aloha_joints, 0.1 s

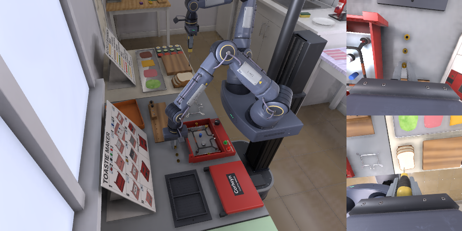R joints -31 -10 -36 105 -26 82 -1, 320 -354 1110, 0 0 -100, 0 -100 0, 29. L joints -34 62 -52 89 34 48 68, 524 182 847, 0 0 -100, 100 0 0, 13. Torso joints 524. Base. Camera 662 840 1691, -14 -71 -69, -98 20 -1
[-0.599, 1.086, -0.912, 1.561, 0.592, 0.832, 1.194, 0.12, -0.536, -0.180, -0.628, 1.838, -0.459, 1.430, -0.023, 0.27, 0.524, 0.000, 0.000, 0.000]

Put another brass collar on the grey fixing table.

[-0.592, 1.093, -0.904, 1.564, 0.597, 0.817, 1.190, 0.00, -0.536, -0.180, -0.628, 1.838, -0.460, 1.430, -0.023, 0.00, 0.524, 0.000, 0.000, 0.000]
